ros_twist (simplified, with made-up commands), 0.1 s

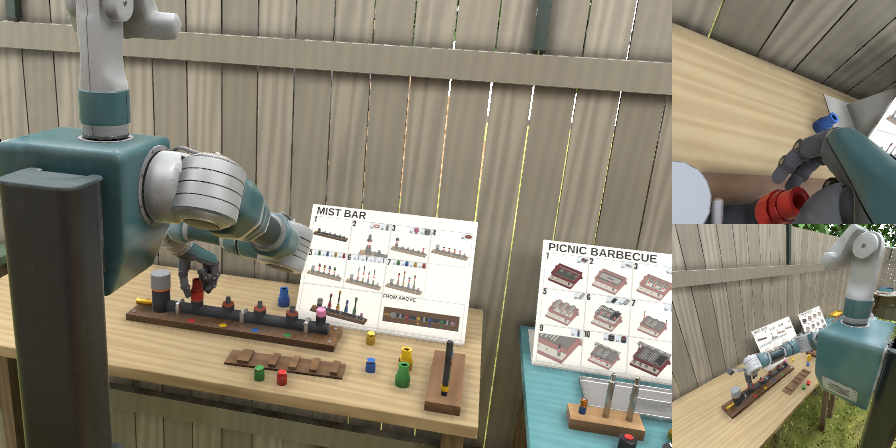R 528 66 85, 0 0 -100, 87 -50 0, 36, tips 15 21 125, 24 72 125, 6 72 126, -10 39 65, -21 38 58. Base. Camera -869 -568 745, 93 20 -30, 22 -97 5

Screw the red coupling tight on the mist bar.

twist: {linear: {x: -0.009, y: 0.000, z: 0.002}, angular: {x: 0.00, y: 0.00, z: 0.26}}
gripper: {position: 0.036}
thumb: {thumb_x: 0.000, thumb_y: 0.000, thumb_z: 0.000}
index: {index_x: 0.000, index_y: 0.000, index_z: 0.000}
middle: {middle_x: 0.000, middle_y: 0.000, middle_z: 0.000}
ring: {ring_x: 0.000, ring_y: 0.000, ring_z: 0.000}
little: {little_x: -0.006, little_y: 0.011, little_z: 0.011}
cmd_vel: {linear: {x: 0.000, y: 0.000}, angular: {z: 0.00}}
